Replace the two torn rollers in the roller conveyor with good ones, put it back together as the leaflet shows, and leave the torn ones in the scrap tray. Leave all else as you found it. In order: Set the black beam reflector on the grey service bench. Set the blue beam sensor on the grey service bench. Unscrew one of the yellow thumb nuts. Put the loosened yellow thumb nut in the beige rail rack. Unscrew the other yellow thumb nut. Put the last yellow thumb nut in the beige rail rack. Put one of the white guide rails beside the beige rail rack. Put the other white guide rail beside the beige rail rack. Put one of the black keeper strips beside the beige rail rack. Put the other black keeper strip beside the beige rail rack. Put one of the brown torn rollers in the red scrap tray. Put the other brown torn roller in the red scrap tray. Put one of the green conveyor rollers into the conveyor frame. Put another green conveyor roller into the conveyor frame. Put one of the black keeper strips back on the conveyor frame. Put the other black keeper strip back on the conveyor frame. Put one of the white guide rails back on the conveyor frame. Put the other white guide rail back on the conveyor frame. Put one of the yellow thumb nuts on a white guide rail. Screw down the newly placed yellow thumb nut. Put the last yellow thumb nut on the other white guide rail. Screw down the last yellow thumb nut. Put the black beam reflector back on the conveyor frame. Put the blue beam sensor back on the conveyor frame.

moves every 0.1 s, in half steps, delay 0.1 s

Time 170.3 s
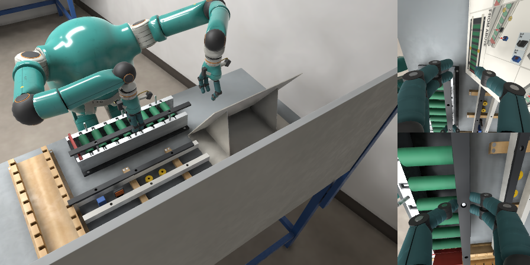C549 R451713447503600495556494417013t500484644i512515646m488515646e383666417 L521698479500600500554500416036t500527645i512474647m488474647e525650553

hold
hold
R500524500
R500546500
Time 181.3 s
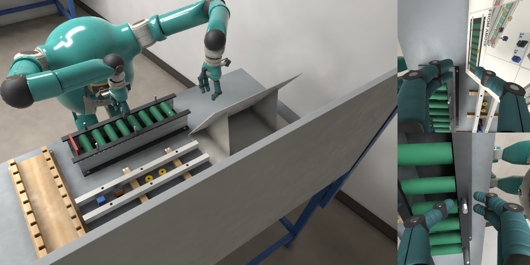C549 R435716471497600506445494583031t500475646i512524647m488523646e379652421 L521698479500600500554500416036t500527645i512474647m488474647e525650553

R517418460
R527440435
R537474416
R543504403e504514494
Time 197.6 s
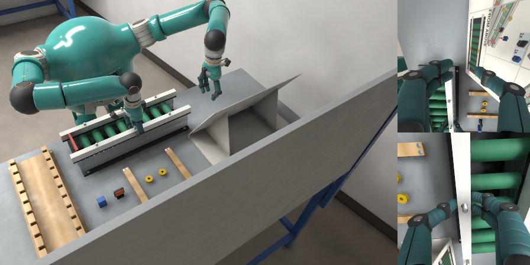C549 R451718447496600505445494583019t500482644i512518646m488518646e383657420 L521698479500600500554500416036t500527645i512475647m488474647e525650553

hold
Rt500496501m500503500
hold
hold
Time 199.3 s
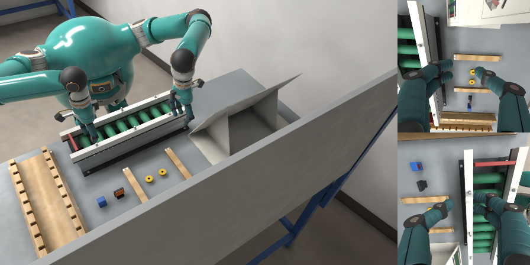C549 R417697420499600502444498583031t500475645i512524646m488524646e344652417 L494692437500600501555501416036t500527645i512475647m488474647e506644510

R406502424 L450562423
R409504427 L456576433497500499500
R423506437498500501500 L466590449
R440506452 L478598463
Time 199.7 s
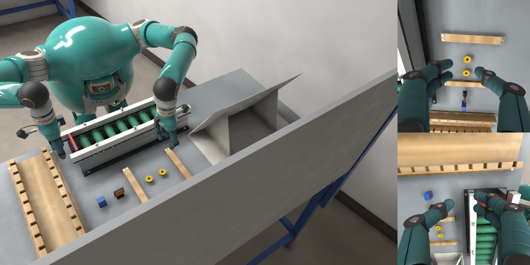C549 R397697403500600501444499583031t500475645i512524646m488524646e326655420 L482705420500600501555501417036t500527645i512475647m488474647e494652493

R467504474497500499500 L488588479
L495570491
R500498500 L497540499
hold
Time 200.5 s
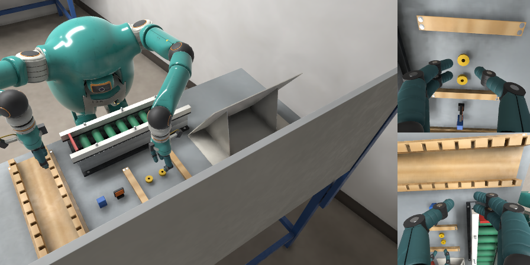C549 R388698396500600500444500583031t500475645i512524646m488524646e320657422 L479726414500600500556500417036t500527645i512475647m488474647e493663488

L498558501
L498550501t500496500i500505500m500504500
L500534500t500490500i500506500m500511500
L499516498t500493500i500506500m500510500
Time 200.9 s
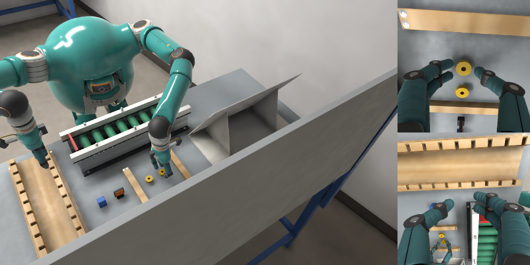C549 R388698396500600500444500583031t500475645i512524646m488524646e320657422 L478738414500600500555500417028t500523645i512478647m488478647e494669486

L500506500t500495500i500506500m500505500
Lt500499500i500501500
Lt500492497i500506498m500505498
Lt500484493i500511495m500512495
Lt500479491i500516494m500516494
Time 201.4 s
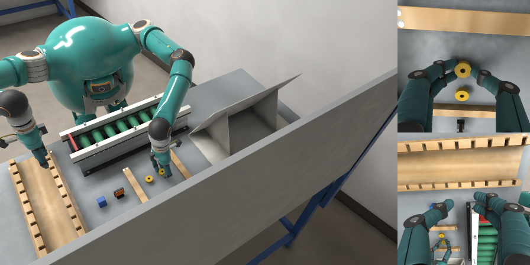C549 R388698396500600500444500583031t500475645i512524646m488524646e320657422 L478739414500600500555500417020t500519645i512481647m488483647e494669486

Li500515494
L500496500i500516494
L500476500500498500500
L497450503m500515494
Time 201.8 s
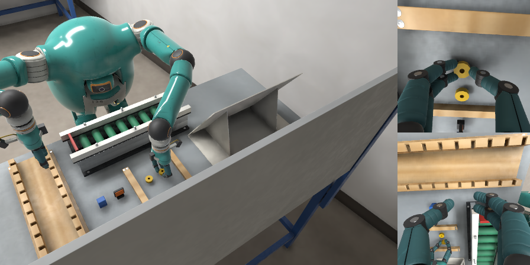C549 R388698396500600500444500583031t500475645i512524646m488524646e320657422 L478739414500600500555500417016t500516644i512482646m488484646e494669486

R500500500 L485426518500492500500
L472410534500484500500
L461410551500474500500
L450420567500468500500e517428545
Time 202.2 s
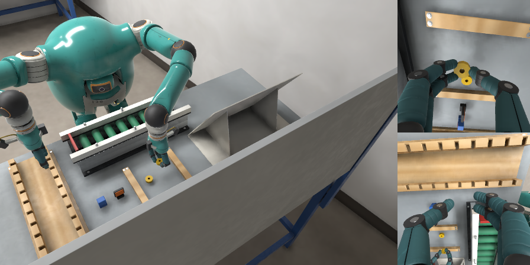C549 R389698396500600500444500583031t500475645i512524646m488524646e320657422 L475724418500600500561500421016t500516644i512482646m488484646e495660490

L443434577500466500500e510428545
L438442581503462501500
L434452586503458501500
L432458587503458501500
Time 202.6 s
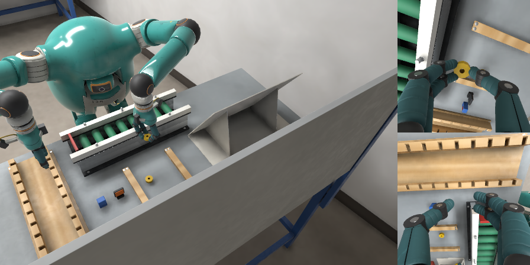C549 R389698396500600500444500583031t500475645i512524646m488524646e320657422 L463708434500600499579499439016t500516644i512482646m488484646e498645500

L431466590503458501500
L430474592502456499500
L430482592502456499500
L432492587501458502500e492476520
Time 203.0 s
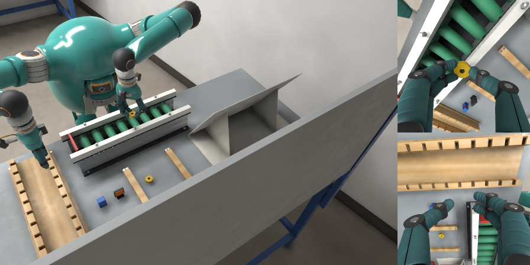C549 R389698396500600500444500583031t500475645i512524646m488524646e320657422 L448701454501600499595499468016t500516644i512482646m488484646e497633509

L447508569501468502500
L464520547503478501500
L480516522503488501500
L494506507
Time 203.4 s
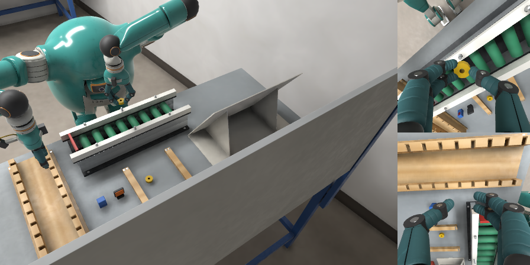C549 R389698396500600500444500583031t500475645i512524646m488524646e320657422 L436702469500600499600499492016t500516644i512482646m488484646e495629513

hold
hold
L501522497500488500500
L503542497500476500500
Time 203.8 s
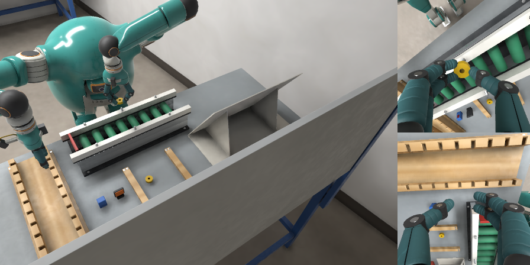C549 R389698396500600500444500583031t500475645i512524646m488524646e320657422 L435703470500600500600500494016t500516644i512482646m488484646e495629512

L502542499500482500500
L500530500
L500516500
hold
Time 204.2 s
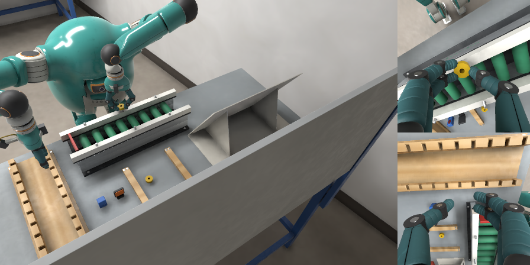C549 R389698396500600500444500583031t500475645i512524646m488524646e320657422 L436711470500600500600500505016t500516644i512482646m488484646e495630510

hold
L499502498500550500500
L499502498500600500500
L499502498501616502500e517534483
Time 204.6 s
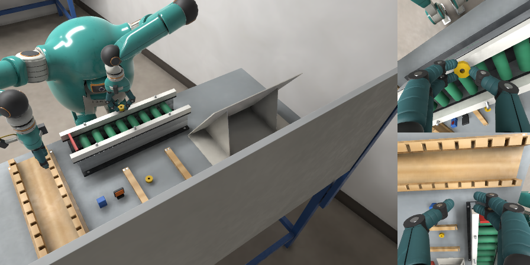C549 R388698396500600500444500583031t500475645i512524646m488524646e320657422 L435711470500600500600500490016t500517645i512483646m488485646e496632509

L499502498501618502500
L497502499500620500500
L497502499500620500500e511532483
L497502499500620500500
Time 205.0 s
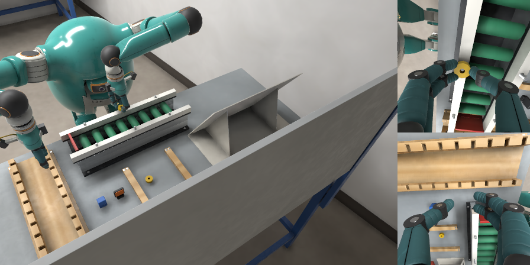C549 R388698396500600500444500583031t500475645i512524646m488524646e320657422 L435711470500600500556500417016t500517645i512483646m488485646e499640505

L498502501498620501500
L498502501499620503500e508530486
L498502501501620502500
L498502501500620500500
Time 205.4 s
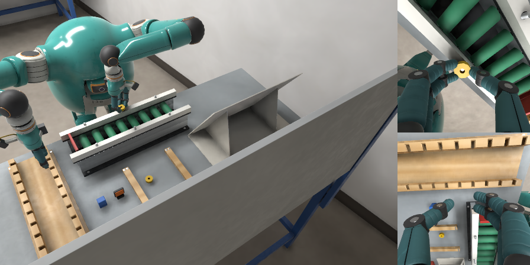C549 R389698396500600500444500583031t500475645i512524646m488524646e320657422 L435711470500600500469500405016t500517645i512482646m488485646e502647502

L498502501500618500500
L499502503499618503500e505528490
L501502502499618503500
L501502502501620502500
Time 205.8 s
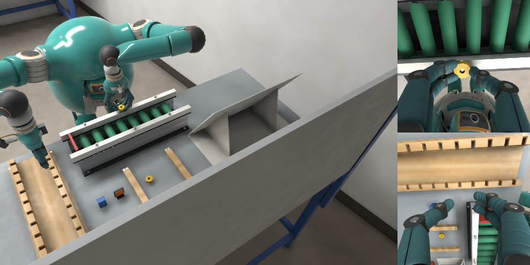C549 R389698396500600500444500583031t500475645i512524646m488524646e320657422 L434711470500600500407500464016t500517645i512482646m488485646e503653499

L501502502500620500500
L500502500501618502500e503528490
L500502500501618502500
L502502499501618502500
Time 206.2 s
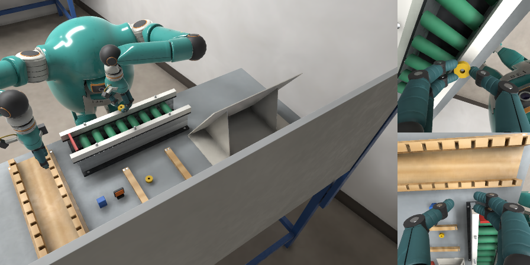C549 R389698396500600500444500583031t500475645i512524646m488524646e320657422 L435711471500600500414500551016t500517645i512483646m488485646e504660497

L502502499501618502500e504530492
L502502499501618502500
L502500499499620503500t500485494i500511496m500511496
L501502497501620502500t500495498i500504499m500504499e499528492
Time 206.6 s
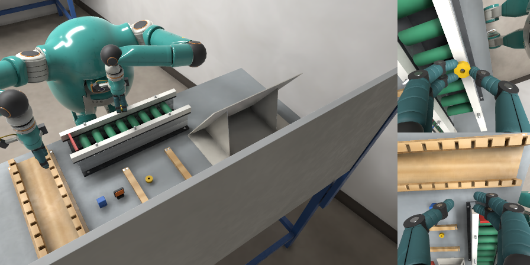C549 R389698396500600500444500583031t500475645i512524646m488524646e320657422 L435711471500600500486500599016t500517645i512483646m488485646e504667495

L499502498500610500500t500501500i500499500m500499500
L497502497500568500500t500502500i500498500m500498500e496504495
L497502497500516500500t500502500i500497500m500497500e499484503
L497500499500454500500t500503500i500496500m500496500e502466510
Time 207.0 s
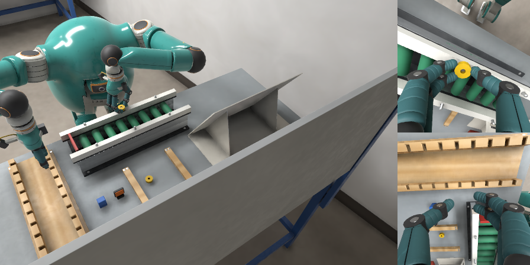C549 R389698396500600500444500583031t500475645i512524646m488524646e320657422 L435712470500600500557500582020t500520645i512481646m488483646e504671494

L497498499500406500500t500504500i500496500m500494500
L500500500502386499500t500504500e502466510
L500500500499382498500
L500500500499380498500t500501500m500498501
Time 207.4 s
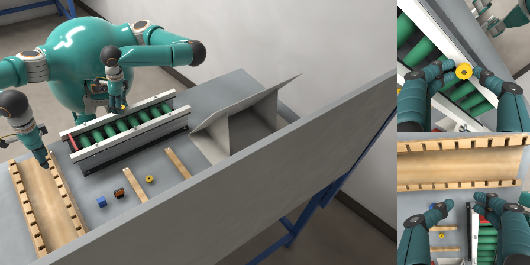C549 R388698396500600500444500583031t500475645i512524646m488524646e320657422 L435712470500600500503500600030t500524645i512477646m488478646e504664496

L500500500500380500500
L500500500500382500500e498470511
L500500500499384498500
L500500500499384498500
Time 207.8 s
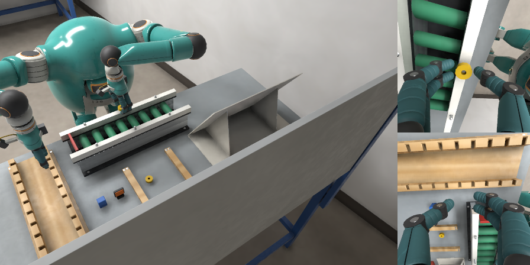C549 R389698396500600500444500583031t500475645i512524646m488524646e320657422 L435712470500600500424500565032t500525645i512477646m488476647e504658498

L500500500500386500500
L500500500500384500500
L502500499500382500500
L500500500499382498500
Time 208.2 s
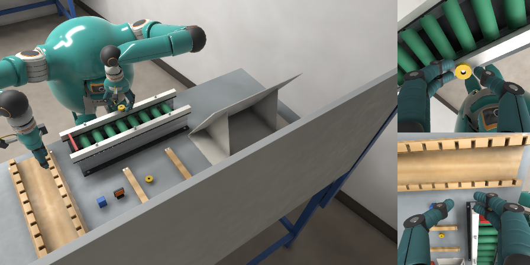C549 R389698396500600500444500583031t500475645i512524646m488524646e320657422 L435712470500600500402500483032t500525645i512477646m488476647e503652500

L501500502501382497500
L500500500502382499500e490466514
L500500500500382500500
L500500500499382498500
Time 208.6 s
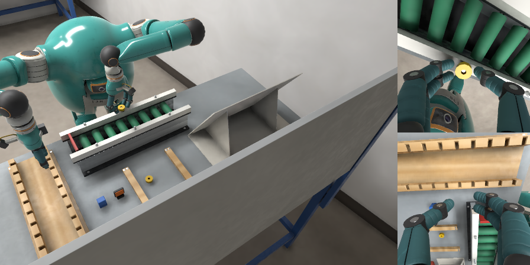C549 R389698396500600500444500583031t500475645i512524646m488524646e320657422 L435712470500600500452500412032t500525645i512477646m488476647e502646503

L500500500499382498500
L500500500499382498500e484464514
L500500500500382500500t500497500i500502501m500504500
L500500500500382500500t500495500i500504501m500506500
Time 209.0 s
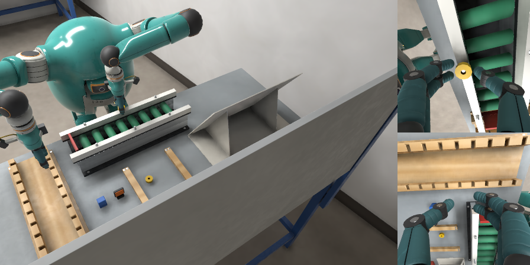C549 R389698396500600500444500583031t500475645i512524646m488524646e320657422 L435712470500600500539500408032t500525645i512477646m488476647e499639506

L500500500502382499500t500495500i500504500e478464515
L500500500501382497500t500495500i500506500m500506500
L500500500499386498500t500495500i500505500
L500500500500426500500t500495498i500504498m500504498
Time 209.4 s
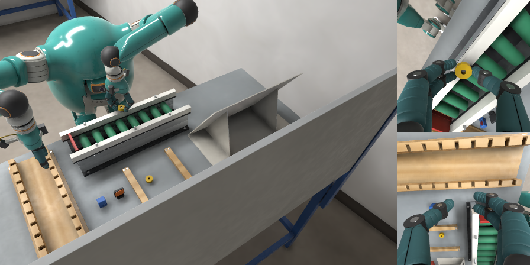C549 R389698396500600500444500583031t500475645i512524646m488524646e320657422 L435712470500600500596500473022t500521646i512481647m488482647e494631509

Lt500487494i500509496m500508496
L500500500500496500500t500480491i500514494m500514494
Lt500480491i500515494
Lt500480491i500516494m500514495
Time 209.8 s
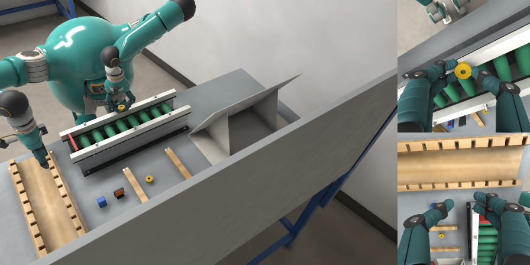C549 R389698396500600500444500583031t500475645i512524646m488524646e320657422 L435712470500600500600500505018t500519645i512483646m488484646e493629510

L498498501500506500500
L498498501500546500500
L499498503500592500500
L499498503501614502500e523532487
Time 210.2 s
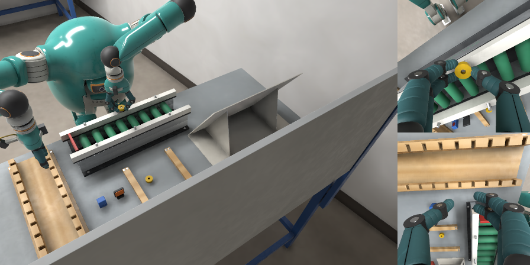C549 R389698396500600500444500583031t500475645i512524646m488524646e320657422 L435712470500600500600500491017t500518645i512483646m488485646e494630510

L499500503501620502500
L499500503501620502500
L501498502500620500500e519532487
L501498502498620501500
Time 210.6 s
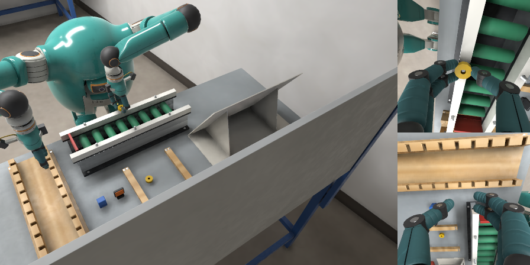C549 R388698396500600500444500583031t500475645i512524646m488524646e320657422 L435712470500600500558500418017t500518645i512483646m488485646e498638506

L501498502500620500500
L503498501501620502500e513532489
L503500501501620502500
L503498501500620500500
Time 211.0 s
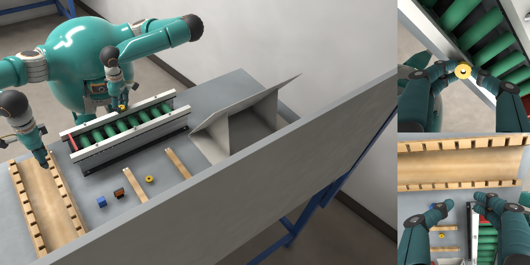C549 R388698396500600500444500583031t500475645i512524646m488524646e320657422 L435712470500600500472500404017t500518645i512483646m488485646e501645503

L502498499500620500500e508528488
L502500499499618503500
L502498499499618503500
L501498497500618500500e507530489
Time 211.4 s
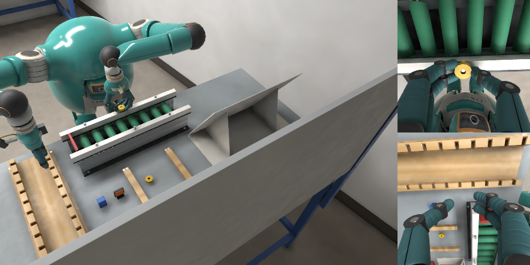C549 R388698396501600500444501583031t500475645i512524646m488524646e320657422 L435712470500600500407500463017t500518645i512483646m488485646e503652501

L501498497500620500500
L501498497499618503500e503528490
L501498497499618503500
L499498496499618503500
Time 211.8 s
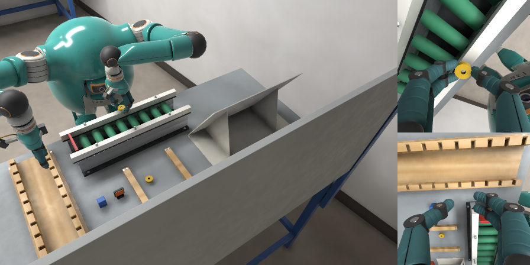C549 R389698396501600500444501583031t500475645i512524646m488524646e320657422 L435712471500600500413500549017t500518645i512483646m488485646e504658498

L499498496501618502500e498528488
L499498496500620500500
L497498497498620501500t500484493i500513495m500510496
L497498497501618502500t500494498i500505499m500504499e499522492
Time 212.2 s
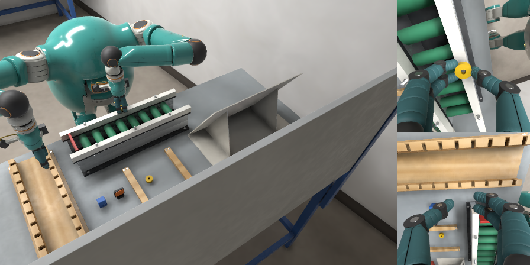C549 R389698396500600500444500583031t500475645i512524646m488524646e320657422 L435712470500600500484500599017t500519645i512483646m488485646e504665496

L497498497501612502500t500501500i500499500m500499500
L497498499501574502500t500502500i500498500m500498500
L498498501500522500500t500502500i500497500m500496500
L498500501500460500500t500503500i500496500m500496500
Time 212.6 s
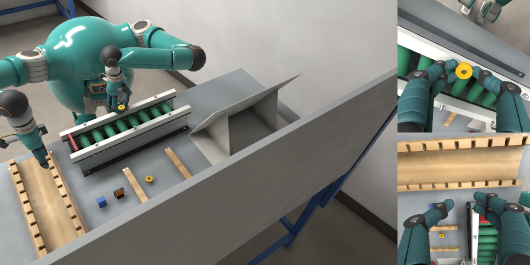C549 R388698396500600500444500583031t500475645i512524646m488524646e320657422 L435712470500600500557500582022t500522645i512482646m488484646e504670494

L498500501500410500500i500496500
L500500500499386498500t500502499m500498500e501472508
L502500499501382497500t500500499i500498500m500496500
L500500500500382500500t500501500e502470510
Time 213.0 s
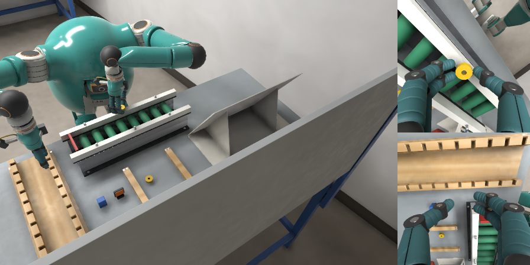C549 R389698396500600500444500583031t500475645i512524646m488524646e320657422 L435712470500600500506500600028t500524645i512478646m488480646e504666495

R500500500 L500500500500382500500i500499500m500497500
L500500500500380500500e498468511
L500500500499380498500
L500500500499382498500m500499500
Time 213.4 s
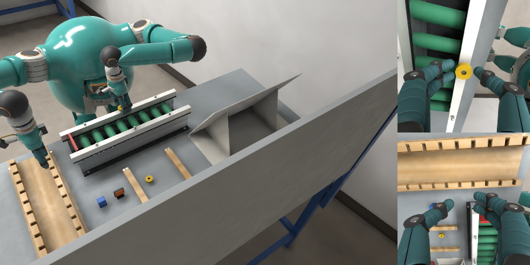C549 R389698396500600500444500583031t500475645i512524646m488524646e320657422 L435712470500600500425500566031t500525645i512477646m488477646e504660498

L500500500500382500500e499470513
L500500500500382500500
L500500500499382498500
L500498500499382498500e494468513
